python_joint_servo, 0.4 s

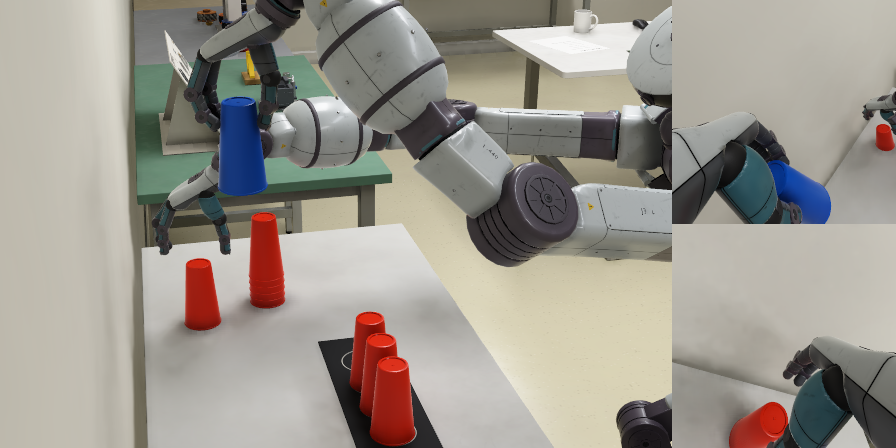R joints 126 14 -80 46 -118 66 -143, 1082 -71 177, -1 1 -100, 100 -3 -1, 102, tips 22 -3 153, 30 119 155, 5 119 155. L joints 138 33 -48 63 63 -101 13, 909 301 558, 0 0 -100, -99 14 0, 51, tips 21 -20 153, 30 -91 154, 6 -91 154. Torso joints 271. Base. Camera 657 1653 964, 7 -92 -39, -100 -7 -2
right.servo_j([2.195, 0.240, -1.404, 0.800, -2.057, 1.143, -2.500])
right.gripper.move(0.102)
right.move_thumb(0.022, -0.003, 0.153)
right.move_index(0.030, 0.119, 0.155)
right.move_middle(0.005, 0.119, 0.155)
left.servo_j([2.414, 0.571, -0.846, 1.091, 1.097, -1.763, 0.228])
left.gripper.move(0.051)
left.move_thumb(0.021, -0.020, 0.153)
left.move_index(0.030, -0.091, 0.154)
left.move_middle(0.006, -0.091, 0.154)
torso.move(0.271)
base.move(0.000, 0.000, 0.000)

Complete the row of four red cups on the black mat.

right.servo_j([2.183, 0.247, -1.414, 0.817, -2.076, 1.127, -2.477])
right.gripper.move(0.095)
right.move_thumb(0.022, 0.002, 0.153)
right.move_index(0.030, 0.115, 0.155)
right.move_middle(0.006, 0.115, 0.155)
left.servo_j([2.414, 0.570, -0.846, 1.089, 1.097, -1.762, 0.228])
left.gripper.move(0.036)
left.move_thumb(0.021, -0.026, 0.153)
left.move_index(0.030, -0.089, 0.154)
left.move_middle(0.006, -0.089, 0.154)
